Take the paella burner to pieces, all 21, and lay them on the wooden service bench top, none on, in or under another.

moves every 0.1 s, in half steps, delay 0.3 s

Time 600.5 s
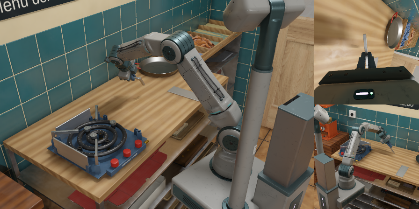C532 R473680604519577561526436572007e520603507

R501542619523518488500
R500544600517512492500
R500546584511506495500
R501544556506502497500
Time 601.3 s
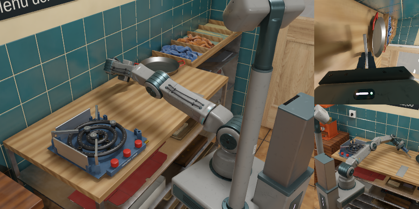C532 R475699648544553572529415545007e504659539

R500500500500500500540
R498500498500500500540
R500500498500500500540
R502500500500500500539
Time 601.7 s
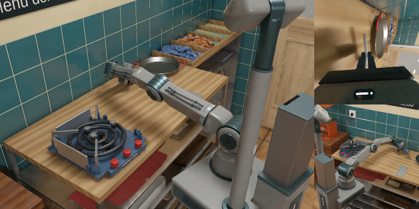C532 R475701648544553572529415545007e504661540

R500498500
hold
hold
hold
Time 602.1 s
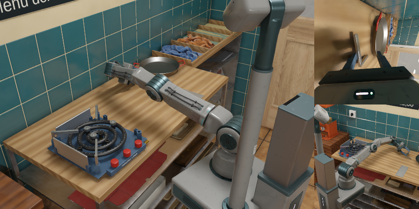C532 R474701648544553572529415545061e504661540

hold
hold
R488500479
R476496459500500500469
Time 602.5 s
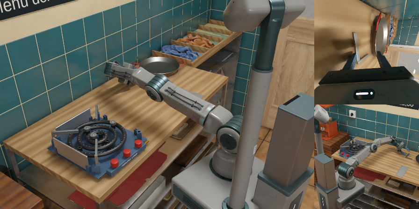C532 R474700648544553572529415545061e504661540

R473476449500502502500
R477462446496506504500
R474452419487512509500
R464452390478520516500
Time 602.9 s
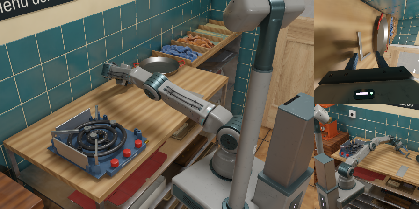C532 R471700643544553572529415545037e502658536

R462456372471530525500
R461466366467536531500
R461474364466538535500
R459480361468540537500
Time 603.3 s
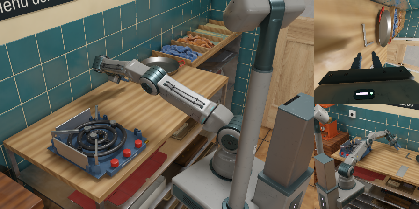C532 R464690623546565561542424550030e499646528

R455486359472540539500
R451490359474538542500
R449490358478538544500
R449488362480538544500
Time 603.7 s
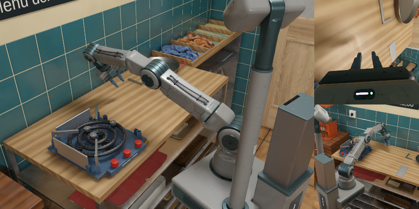C532 R454685590536589528576455546030e501632521

R451490365484536541500
R453490367488530537500
R460490378493520527500
R467490400496512516500
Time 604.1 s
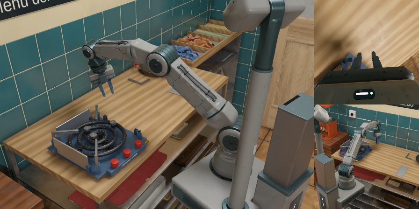C532 R444683560510599508596488527030e509613509

R479496444497506506500
R494498481
R500500500
hold
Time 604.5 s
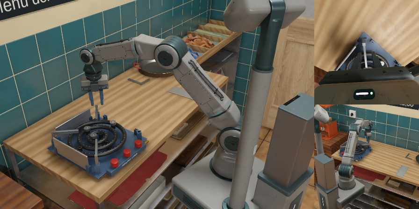C532 R437682539498600505599501517030e514605501

R500504500
R500518500
R498534498
R498540498
